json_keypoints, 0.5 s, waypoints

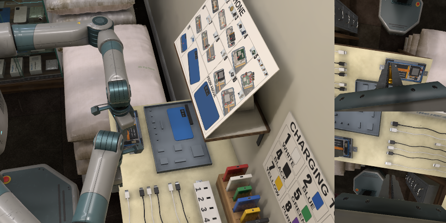R 472 -286 112, 0 0 -100, 0 -100 0, 8. L 528 -60 62, 0 0 -100, -28 96 0, 10. Base. Camera 474 -846 1219, 17 59 -79, 98 -21 5
{"right": {"points": [472.5, -285.9, 231.6, 472.5, -271.9, 111.6, 472.4, -299.4, 111.6]}, "left": {"points": [527.5, -59.9, 181.8, 523.7, -45.3, 61.8, 532.1, -74.4, 61.8]}, "base": [0.0, 0.0, 0.000]}

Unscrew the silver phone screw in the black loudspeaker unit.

{"right": {"points": [472.5, -285.8, 231.8, 472.5, -271.3, 111.9, 472.5, -300.1, 111.8]}, "left": {"points": [527.8, -58.9, 182.6, 536.6, -53.6, 62.6, 519.5, -64.2, 62.6]}, "base": [0.1, 0.0, 0.000]}
